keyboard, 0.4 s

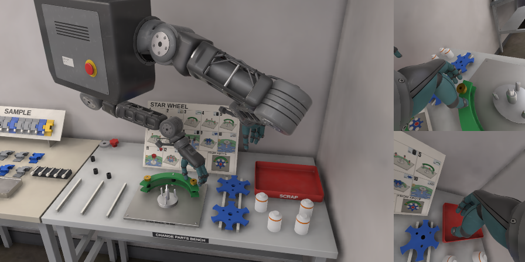R 201 649 1103, 0 100 0, 60 0 80, 40, tips 15 19 125, 24 74 125, 6 74 125, -10 40 66. L -16 788 1061, 3 100 -5, -82 6 57, 53, tips 15 -13 124, 25 -82 125, 6 -79 125, -10 -42 60. Base. Camera 860, 0 48 88, 100 0 0

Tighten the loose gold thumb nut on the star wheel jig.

L> d4 f1 z4 index 0 3 1 ring 0 2 5
